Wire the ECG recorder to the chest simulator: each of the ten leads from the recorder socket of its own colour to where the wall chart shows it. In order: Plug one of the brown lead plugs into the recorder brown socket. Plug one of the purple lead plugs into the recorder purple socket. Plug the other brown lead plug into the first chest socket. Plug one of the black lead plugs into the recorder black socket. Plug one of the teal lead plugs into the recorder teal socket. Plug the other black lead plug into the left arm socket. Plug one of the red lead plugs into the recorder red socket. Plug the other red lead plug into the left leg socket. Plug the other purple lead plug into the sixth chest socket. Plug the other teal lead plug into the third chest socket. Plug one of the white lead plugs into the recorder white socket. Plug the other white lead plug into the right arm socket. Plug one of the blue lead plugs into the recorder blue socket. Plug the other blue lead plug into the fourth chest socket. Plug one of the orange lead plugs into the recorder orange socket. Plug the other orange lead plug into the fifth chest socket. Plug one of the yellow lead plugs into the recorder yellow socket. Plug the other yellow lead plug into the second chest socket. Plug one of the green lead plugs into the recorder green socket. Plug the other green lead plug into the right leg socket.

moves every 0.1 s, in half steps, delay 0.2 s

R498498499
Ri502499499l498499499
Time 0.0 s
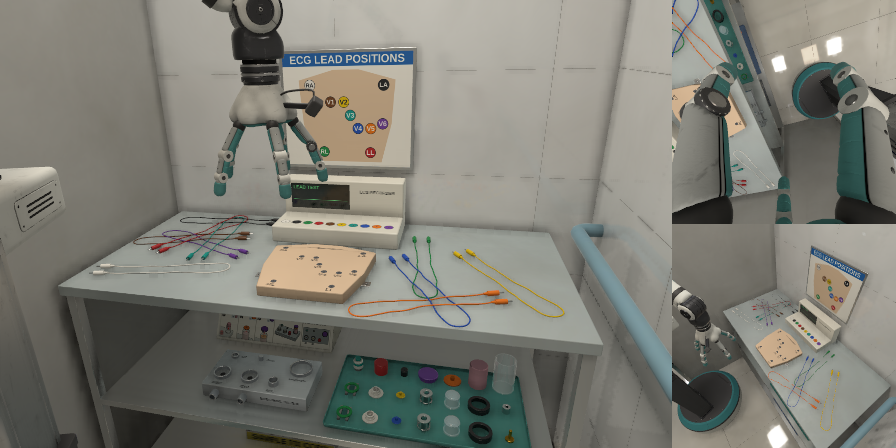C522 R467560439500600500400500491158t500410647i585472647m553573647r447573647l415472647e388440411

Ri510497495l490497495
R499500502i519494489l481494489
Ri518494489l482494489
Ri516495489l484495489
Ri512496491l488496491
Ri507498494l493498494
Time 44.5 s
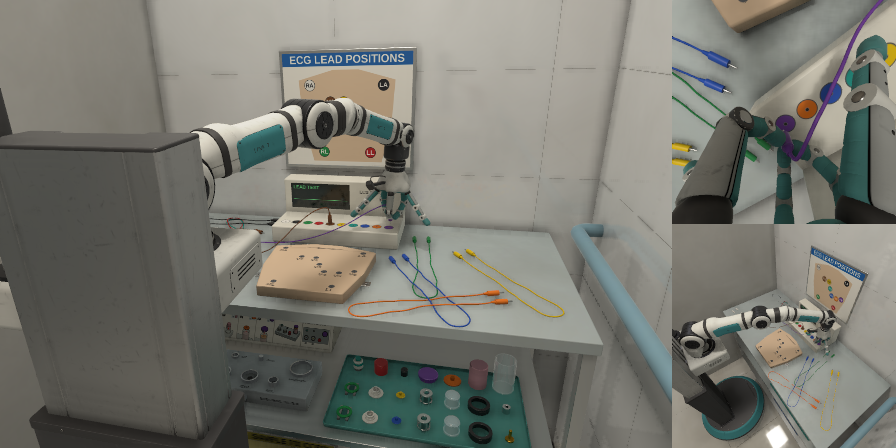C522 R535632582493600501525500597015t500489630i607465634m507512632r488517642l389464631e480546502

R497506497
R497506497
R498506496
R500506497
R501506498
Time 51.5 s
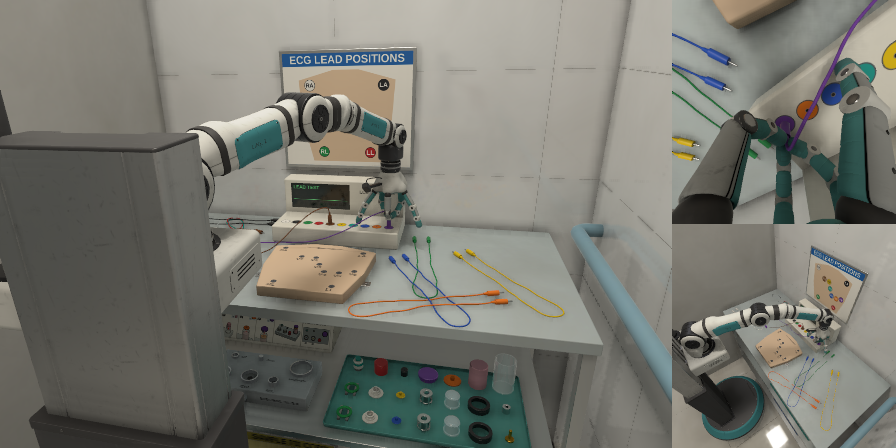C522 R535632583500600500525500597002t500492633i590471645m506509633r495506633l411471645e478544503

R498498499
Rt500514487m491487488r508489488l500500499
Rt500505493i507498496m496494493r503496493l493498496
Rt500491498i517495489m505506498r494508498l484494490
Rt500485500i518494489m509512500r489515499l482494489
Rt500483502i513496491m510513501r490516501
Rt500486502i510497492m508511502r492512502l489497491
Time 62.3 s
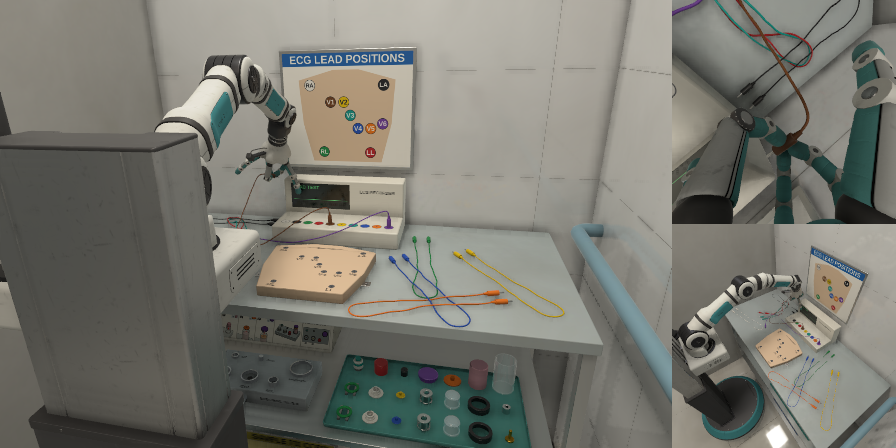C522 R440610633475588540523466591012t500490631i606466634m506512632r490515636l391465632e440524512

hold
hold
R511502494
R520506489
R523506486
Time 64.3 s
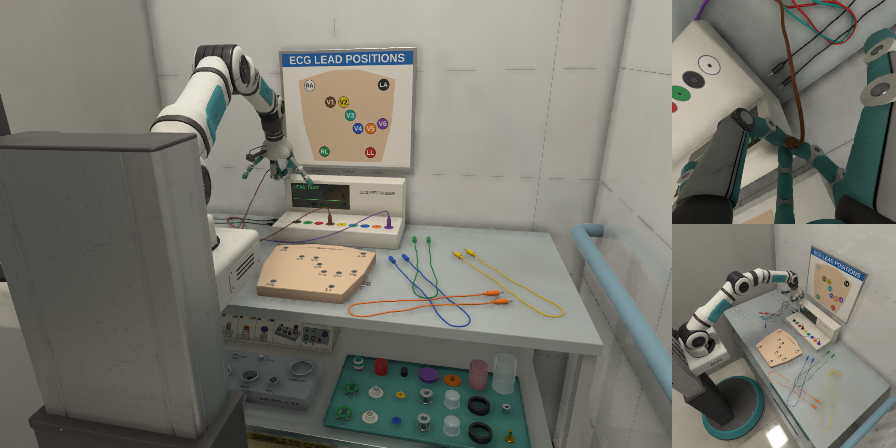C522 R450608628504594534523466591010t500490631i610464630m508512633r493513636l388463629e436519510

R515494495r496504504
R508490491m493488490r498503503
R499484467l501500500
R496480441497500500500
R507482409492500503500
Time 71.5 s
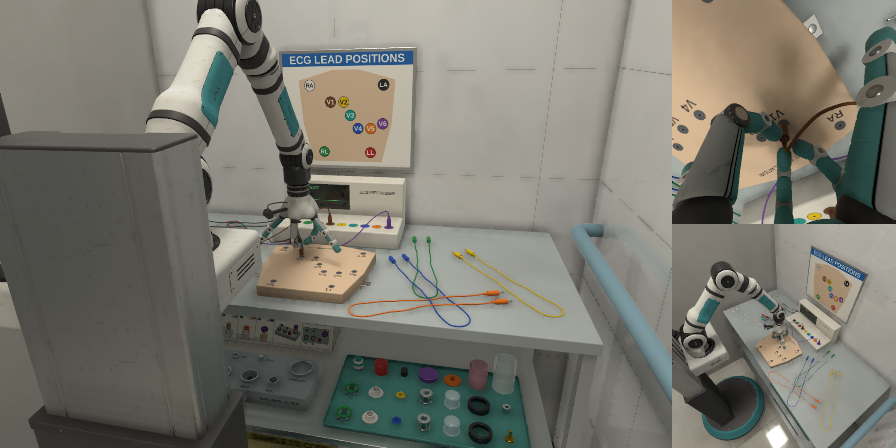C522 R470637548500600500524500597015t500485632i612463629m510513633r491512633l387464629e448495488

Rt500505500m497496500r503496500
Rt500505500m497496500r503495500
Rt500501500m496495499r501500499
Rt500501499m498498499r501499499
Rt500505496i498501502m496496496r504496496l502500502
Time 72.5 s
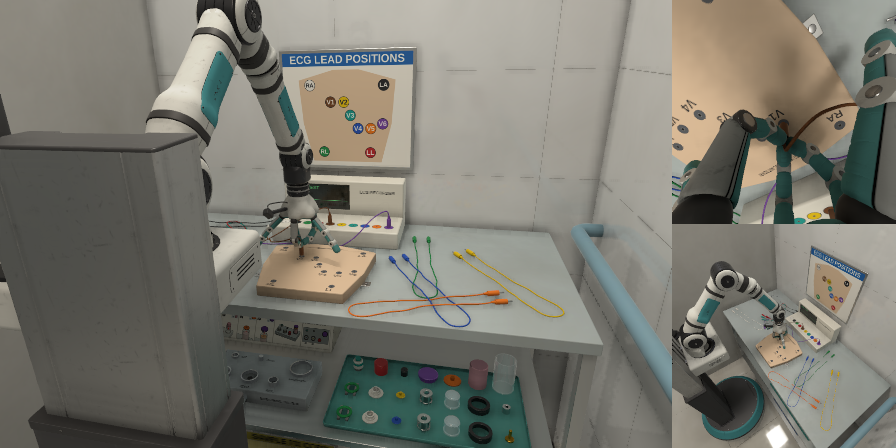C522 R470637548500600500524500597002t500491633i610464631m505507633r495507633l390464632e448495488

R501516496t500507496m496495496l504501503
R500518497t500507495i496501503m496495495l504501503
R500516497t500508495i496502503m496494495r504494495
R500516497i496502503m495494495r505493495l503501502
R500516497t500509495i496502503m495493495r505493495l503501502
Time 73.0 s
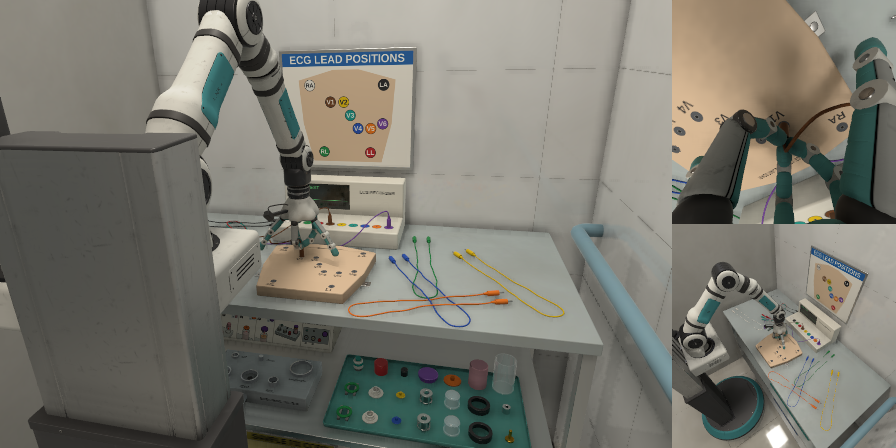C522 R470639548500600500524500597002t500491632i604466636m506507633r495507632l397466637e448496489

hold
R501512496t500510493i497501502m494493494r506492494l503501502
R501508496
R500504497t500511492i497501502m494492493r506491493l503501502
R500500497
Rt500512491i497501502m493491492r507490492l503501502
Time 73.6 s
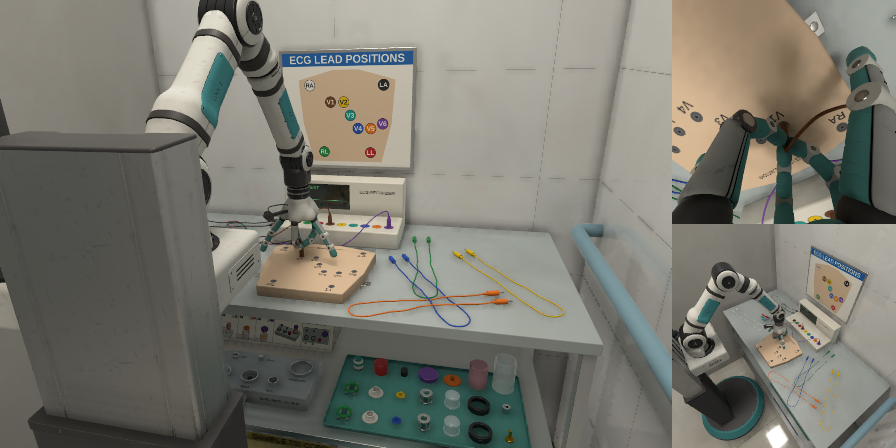C522 R470639548500600500524500597002t500491632i599468640m506508633r495508632l401468640e448496489

R500500497
Rt500512490i497501502m493490491r507490491l503501502
hold
Rt500513489i497501502m492490490r508489490l503501501
Rt500508492i501499499m495494493r505493493l499500499
Rt500493501i510497494m505507502r495507502l490497493
Rt500475508i513496491m512516505r488516505l484495490
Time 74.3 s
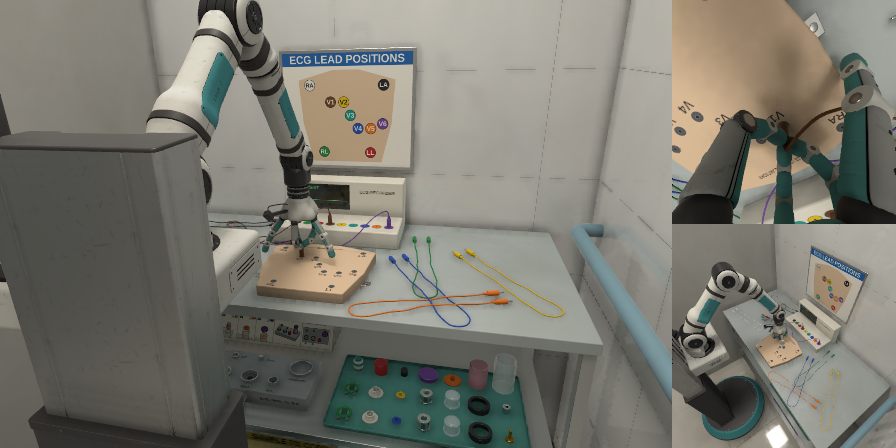C522 R470639548500600500524500597002t500491633i594470643m506507633r495507633l406469643e448496489

Rt500473507i512496491m516522507r484522507l485495489
Rt500479506i508497493m514520506r485520506l489497491
Rt500490501i508497493m508512503r491512503l494498495
Rt500495501m504505501r496505501
Rt500498499m501501500
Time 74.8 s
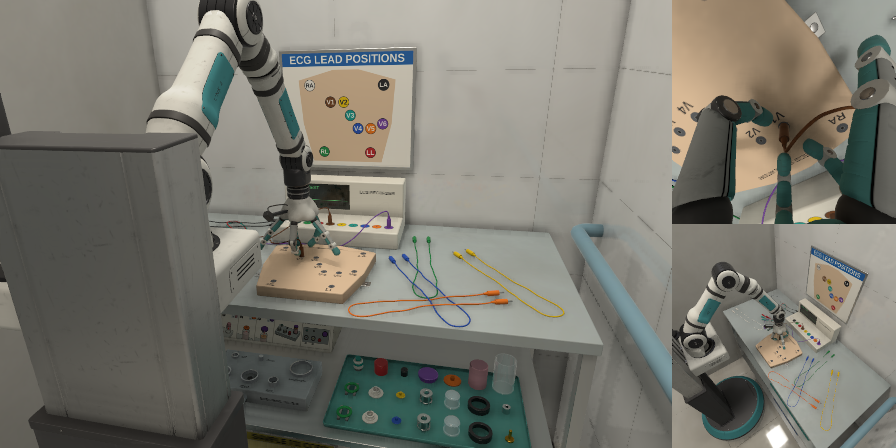C522 R470639548500600500524500597056t500464640i609464632m521529640r479529639l388464630e448496489

Rt500498500
Rt500501499
R501486498t500501499
R500470497t500501500
R500444497
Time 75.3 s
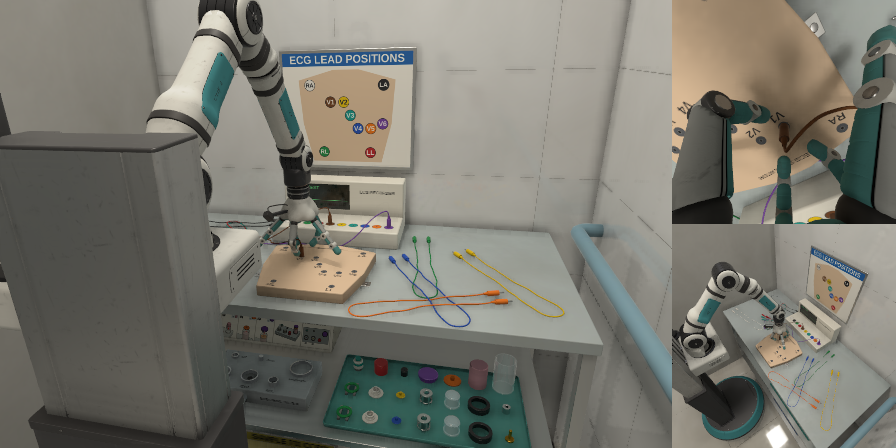C522 R470638548500600500524500597059t500462639i613463629m522531640r478531640l387463629e448495488

R500418500t500499500
R498402514500496500500
R497400534500488500500
R497418568500476500500
R498444601500466500500
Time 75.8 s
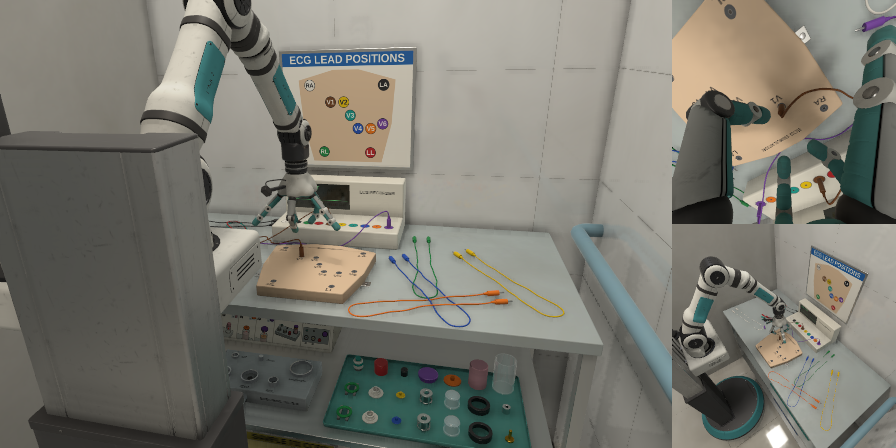C522 R469617551500600500520500598060t500462639i613463629m522531640r478531640l387463629e444487479

R497466616499462502500
R497476616500460500500
R497482595500466500500
R497484568501476498500
R497490537503486500500
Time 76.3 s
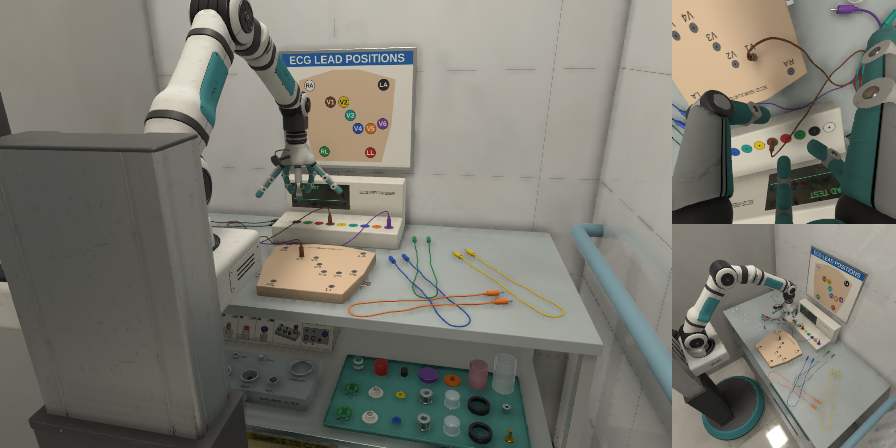C522 R468607580500600499488501599060t500462639i613463629m522531640r478531640l387463629e444498492

R498494511
R501498498
hold
hold
B500505500
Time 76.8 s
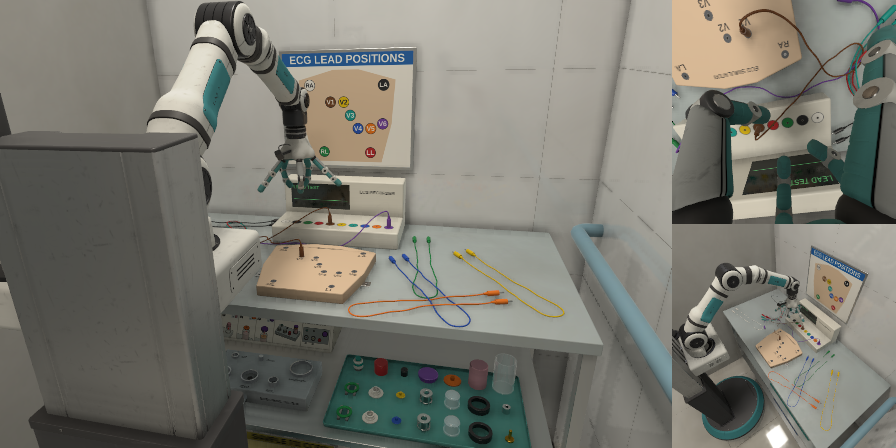C522 R468606585500600500481500598060t500462639i613463629m522531640r478531640l387463629e444501495

B500517500
B500532500
B501545500
B501554500
B501558500
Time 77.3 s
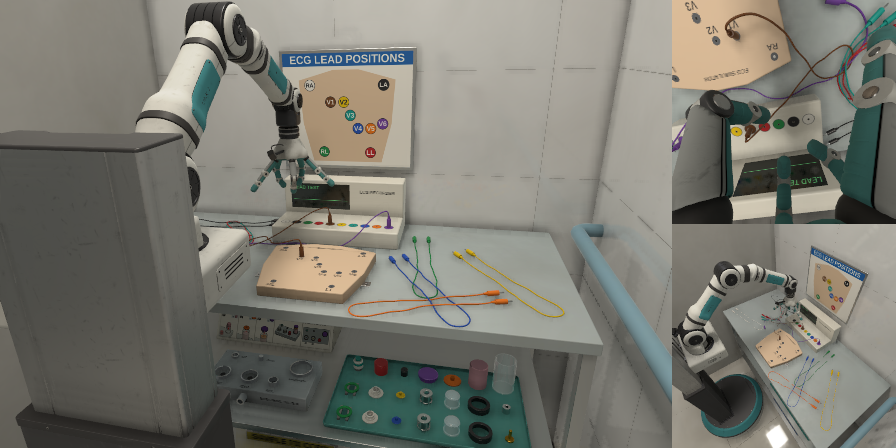C522 R457606587500600500482500598060t500462639i613463629m522531640r478531640l387463629e432500498

B501555500
B501548500
B500537500
B500523500
hold
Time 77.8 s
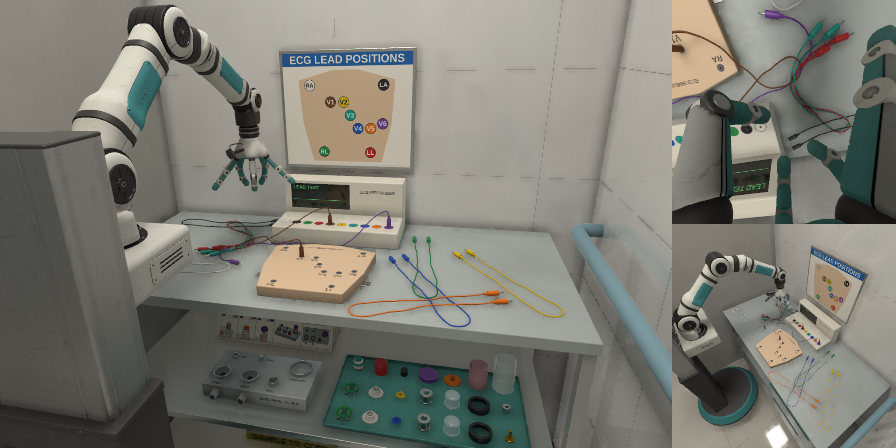C522 R429606595500600500482500598060t500462639i613463629m522531640r478531640l387463629e406500505

hold
hold
hold
hold
hold
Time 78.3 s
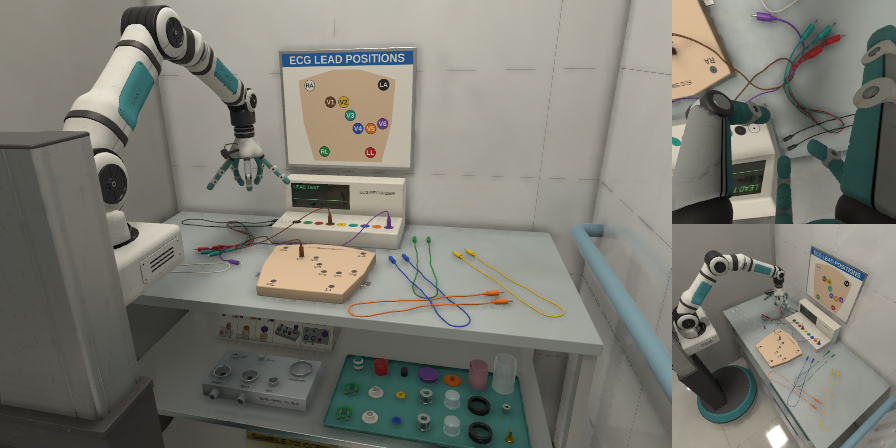C522 R429606595500600500482500598060t500462639i613463629m522531640r478531640l387463629e404501505

hold
hold
Rt500499501m501501501r499501501
Rt500490506i495502505m506508505r494508505l505502505
Rt500473510i486505511m515520509r486520509l514505511
Rt500459508i477507515m522530508r478530508l523507515
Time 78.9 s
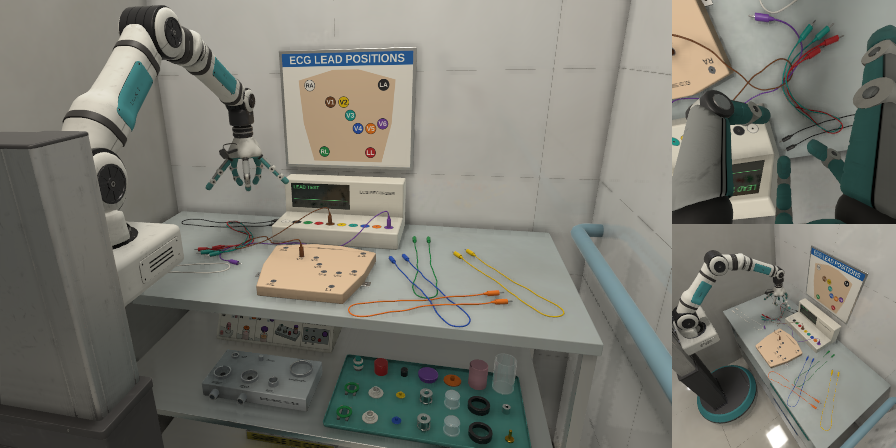C522 R428606595500600500482500598061t500461640i613463629m523531640r477531640l387463629e404500505

Rt500463502i477507513m525534502r475534502l523507513
Rt500477498i485505508m518525498
Rt500487498r490514497
Rt500492498
hold
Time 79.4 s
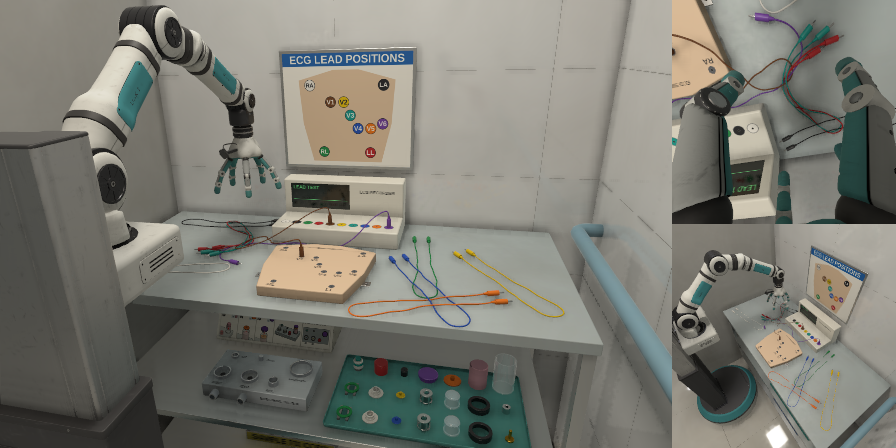C522 R428606595500600500482500598156t500415648i588471646m551570648r449570648l413471646e404500505

R502502501501500498500t500506500i497501500m499499500r501498500l503501501
R504514520501500493500t500513500i494502500m497496500r504495500l506502501
R509532539502500486500i492503500m495493500r505493500l509503501
R513548561503500479500t500509500i491503500m494492500r506492500l511504500
R516558574502500473500t500506500i490503500m494492500r506492500l510504500
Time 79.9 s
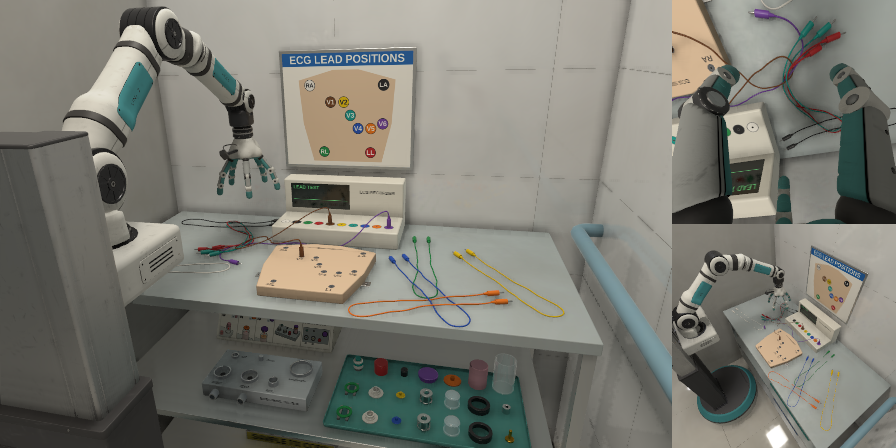C522 R429608598504600501482500598153t500419647i582474647m551570647r450569647l418473647e404504509

R516564582504500471500t500505500i490503500m494492500r506491500l509503500
R518566584505500470500t500504500i489503500m494492500r506491500l509503500
R519568577504500471500t500504500i489503500m494492500r506491500l510503500
R515566566505500475500t500505500i489503500m494492500r507491500l510503500
R512556542503500484500t500507500i490504500m494492500r507491500l510503500
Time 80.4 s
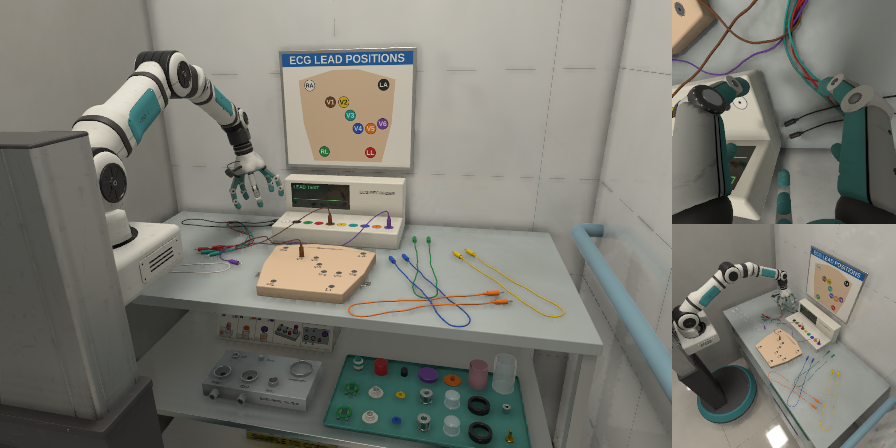C522 R433625619527596502482503598126t500428647i567478647m542557647r459556647l433478647e400531525

R507540519502500491500t500507500i489504500m494491500r507491500l510503500
R505520507t500508500i489504500m494491500r507491500l510503500
Rt500508500i489504500m493491500r507491500l511504500
R501496498503500500500t500509500i489504500m493491500r507491500l511504500
R501498496t500508500i489504500m493491500r507490500l512504500
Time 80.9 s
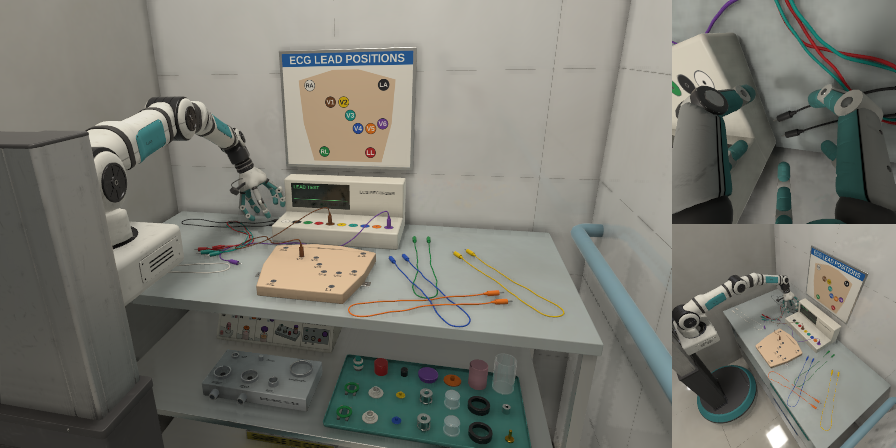C522 R436636628537593503483504598098t500438647i551484647m533545647r469543647l448483647e399547529

Rt500509500i493502500m493490500r504494500l511504500
Rt500510499i494501499m497495499r503495499l506502499
Rt500511499i496501499m496495499r502497499l505501499
Rt500511500i497501500r502497500
Rt500503499i494502498m495494498r504494498l507502498
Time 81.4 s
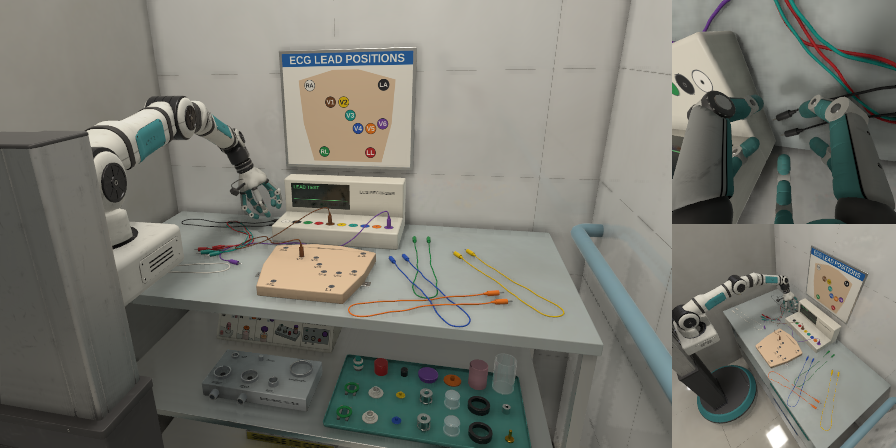C522 R436636627537593504483503598071t500452647i539487647m524533647r476533647l462488647e399546529

Rt500500501i501500500m500500501r500501500l499500500
Rt500502500i498501500m499498500r501499500l501501500
Rt500506500i496501501m498497501r502497501l503501501
Rt500510500i492503501m495493500r505493501l508503501
Rt500511500i490503500m494491500r507491500l510503500
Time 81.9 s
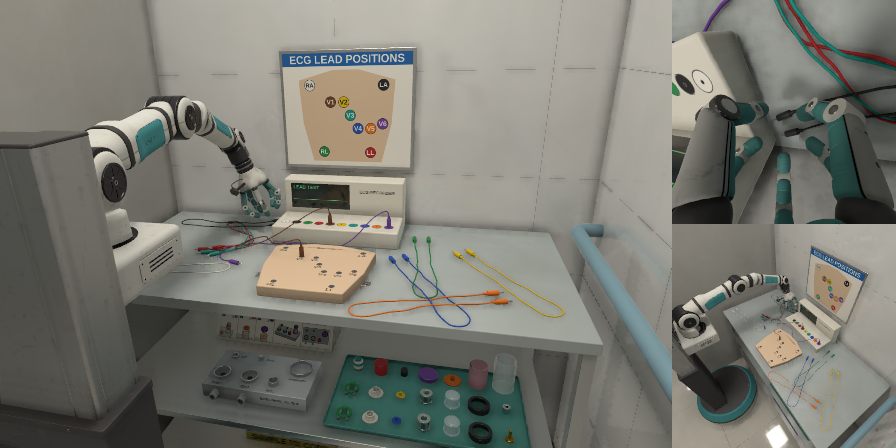C522 R436636627537593504483503598061t500459647i536489646m522530646r478530646l465489646e399546529

Rt500511500i490503500m494491500r507491500l510503500
Rt500505500i495502500m497496500r503496500l505502500
Rt500505500i495501500m497496500r502496500l504501500
Rt500504499i495502498m497496498r503496498l505502498
Rt500510495i487504493m491488493r509488493l513504493
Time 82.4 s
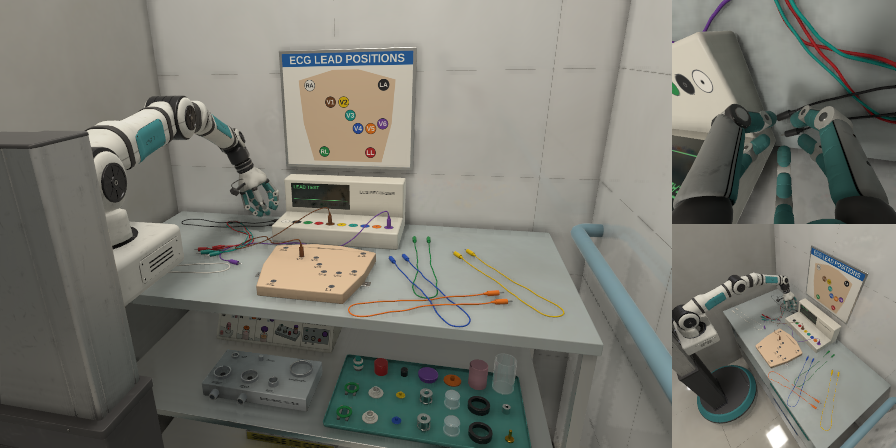C522 R436636627537593504483503598036t500473647i524492647m515520647r485520647l476492647e399546529

Rt500502500i499500500m499500500r501500500l501500500
R503500497t500503499i496501498m497496498r503496498l504501498
R507514498t500506497i492503496m495494496r504493496l508502496
R511528496t500498501i503499502m502502502r498502502l497499502
R514534496i506498503m505506503r496506503l494498503
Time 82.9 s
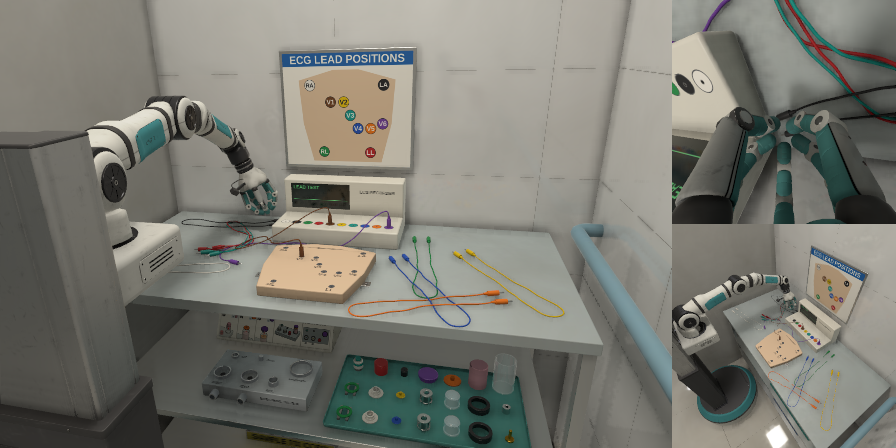C522 R436637628537593504483503598021t500479645i517494644m510514644r490514644l483494644e399547529

R514530496i509497505l491497505
R511526496m503504502
R508520497
R508518497
R507514498
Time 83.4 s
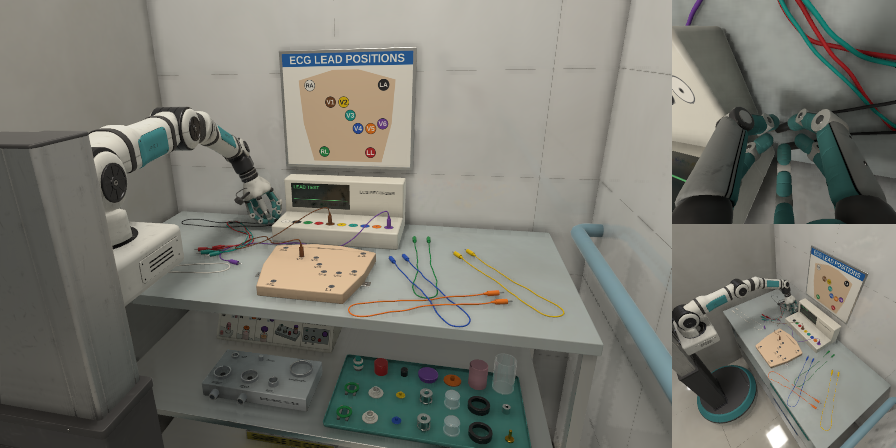C522 R439645627537593504483503598029t500477646i521493647m513518646r487518646l478493647e401554529

hold
R503500497
R503498497
hold
Rt500501500i499501500m499498500r500499500l502501500
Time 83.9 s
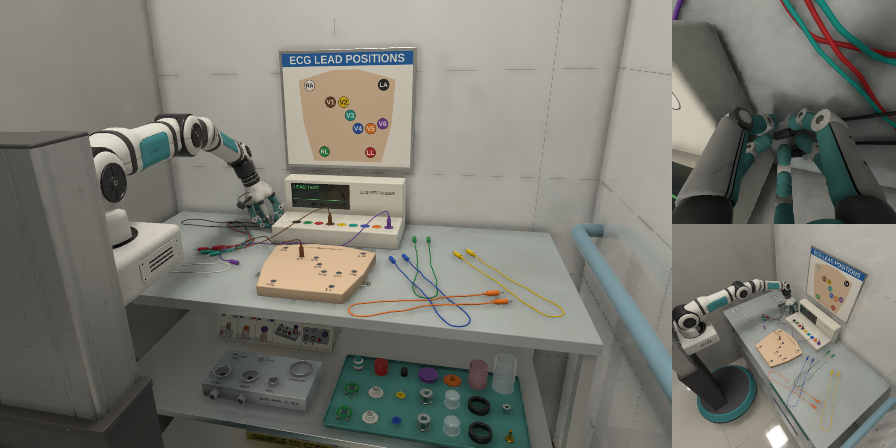C522 R440648627537593504483503598030t500477646i521493646m513518647r487519646l478493647e401556530

R501500496t500504500i496501500m497496500r502497500l505502500
R501502496
Rt500504501i496501501m497496500r502497501l505502500
Rt500504501i496501501m497496500r502496501l506502500
Rt500505500i496502501m497496500r503496500l505502500
Rt500506499i495502500m500500499r504495499l506502499
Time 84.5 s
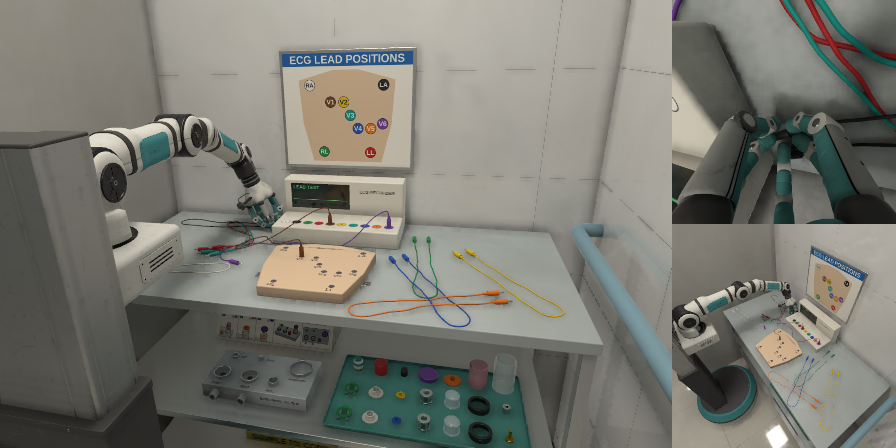C522 R440648627537593504483503598021t500482647i516494647m510514647r489515647l483494647e401556529

Rt500506499i494503499m500500499r504495499l507503499
Rt500505500i494503499r503496500l507503499
Rt500504500i494503499r500500499l507504498
Rt500505500i494502500r500500499l509505501
Rt500506500i498501499l509505500
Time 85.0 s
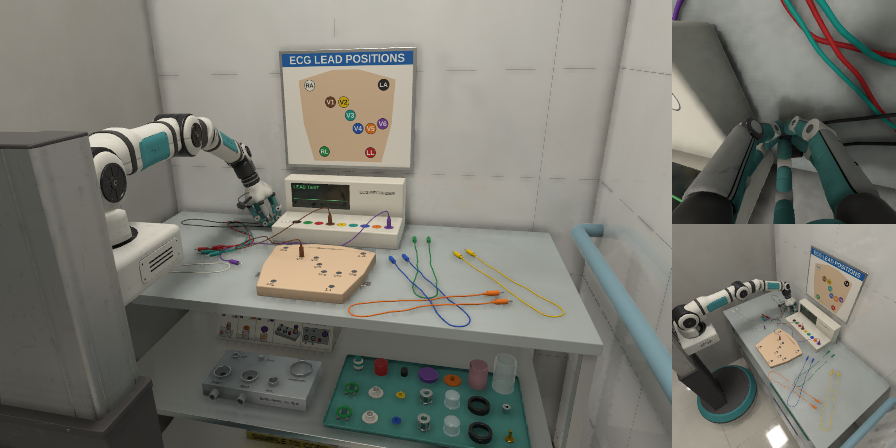C522 R440648627537593504483503598014t500488647i512496648m511515647r492512648l488495649e401556529

Rt500507499i499500498
R500502497t500504497i492502496m498496498r503495498l510504494
R489502491t500507495i487504494m495492496r505491495l514505492
R473502482i487503494l514504492
R464504477m496493496r506490494l513504492
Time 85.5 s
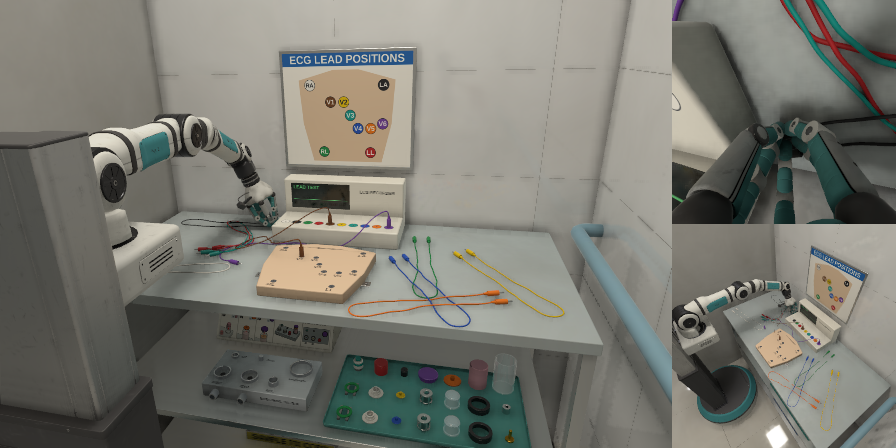C522 R439648627537593504483502598013t500490648i510498648m509514646r491515648l492497651e401555529

R461504477
R463504479
R466504478r505493496
R477504483t500507496i489502493m497493496r506493495l514503492
Rt500506496i490502494m498494497r505494496l513503493
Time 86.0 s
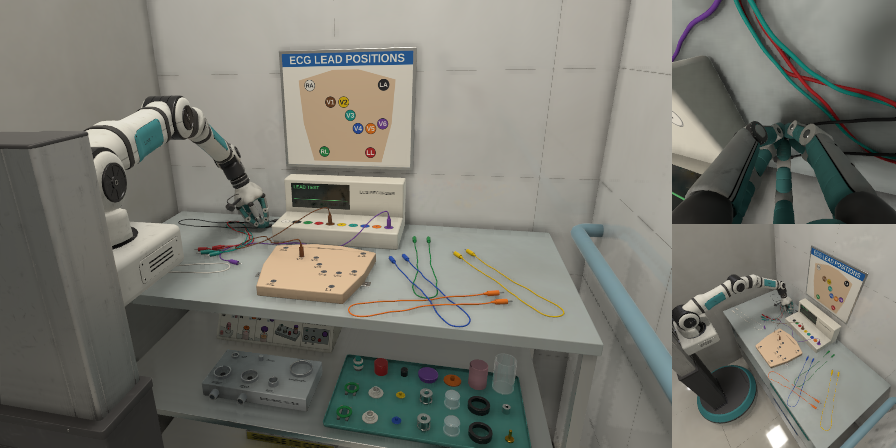C522 R430647623538593505483502598009t500491647i508499648m507514646r491511646l492498650e397544529

hold
Rr504494497l512503493
R501498498500500500500t500506497
hold
hold
R501498496
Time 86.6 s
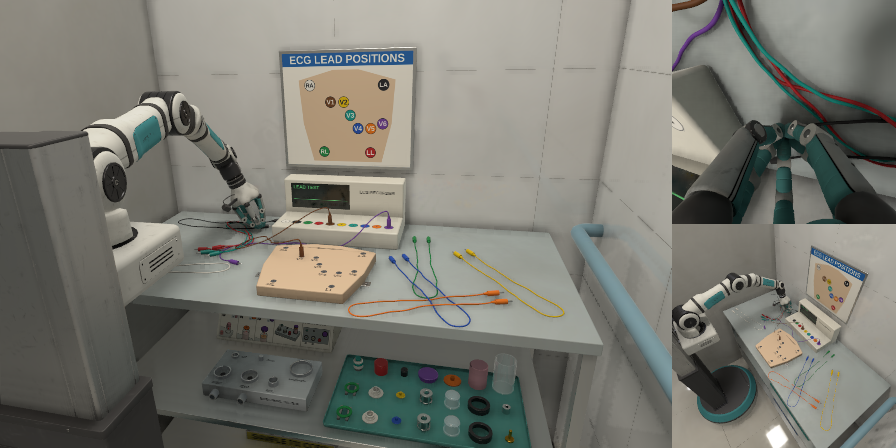C522 R429647622538592505483502598009t500491647i508499647m507513646r493511646l492499650e396543529

Ri489502494
Rt500503498i493501496m499496498r502496498l508501495
Rt500493499i504497498m503501499r497503499l496497497
Rt500485500i514494500m507506501r493509501l486494497
Ri516494499m508508501r492510501l482493499
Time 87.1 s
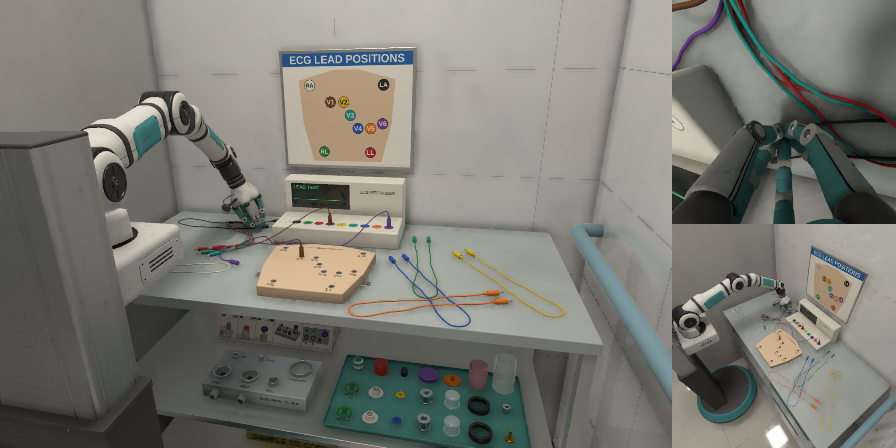C522 R429647622538592505483502598009t500491647i509499647m507513646r493510646l492499650e396543528

Rt500488501l486495500
Rl492497500
Rl498499499
hold
R504496498499496507500
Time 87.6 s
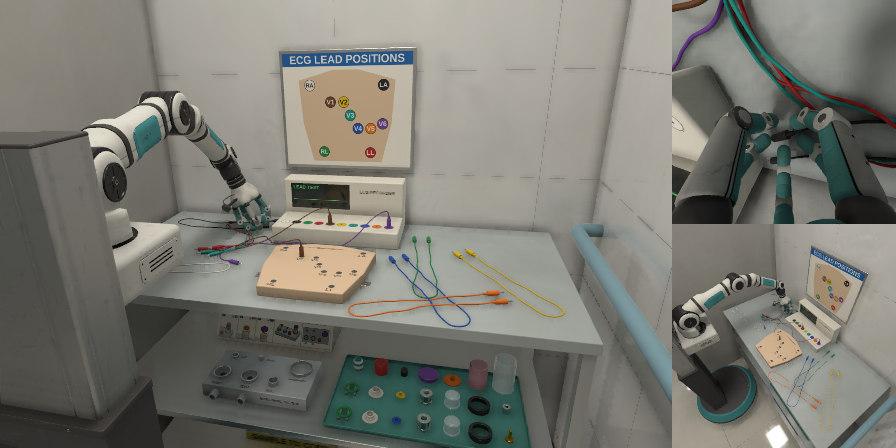C522 R429647622538593504483502598035t500474647i524493646m515521646r485520646l476492647e396543528

R508494499496492517500
R516492500495490525500
R518496500494488529500
R520500501494486532500
R517502502492486530500
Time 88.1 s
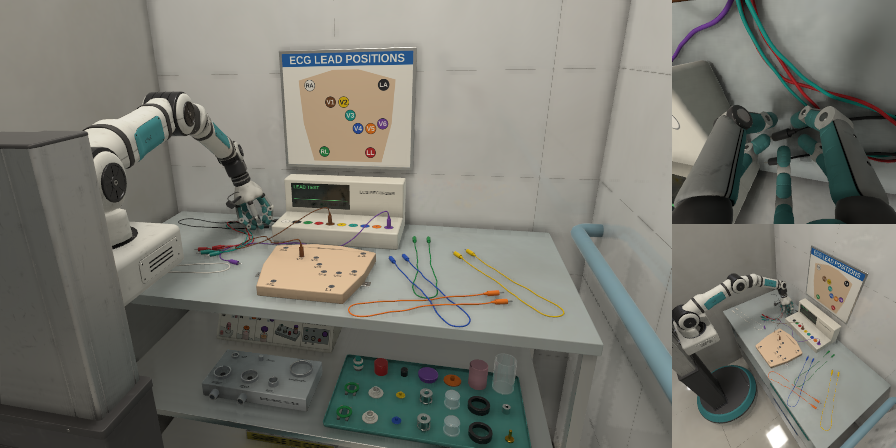C522 R431647623525597503477503597036t500474647i525492646m515521647r485521646l476492646e402545528

R511506502495490522500
R506514500497496513500
R503512497
hold
hold
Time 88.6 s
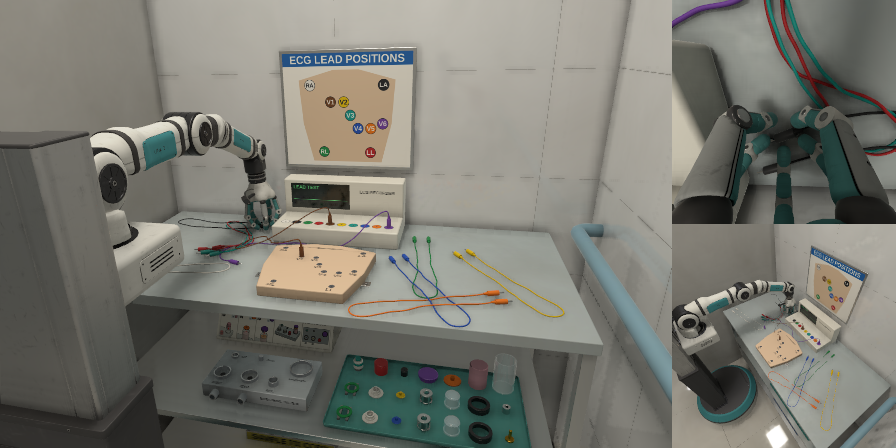C522 R433649623505600499468502595036t500474647i525492646m515521646r485521646l476492646e408557528

R501502496t500503499i498500500m499499500r501499500l502501500
Rt500506499i496501500m498497500r503497500l504502500
Rt500505500l504502500
Rt500504500i496501500m498497500r503496500l505502500
Rt500504500i496501500m498497500r503496500l505501500
Rt500504500m498497501r503496500l501500500
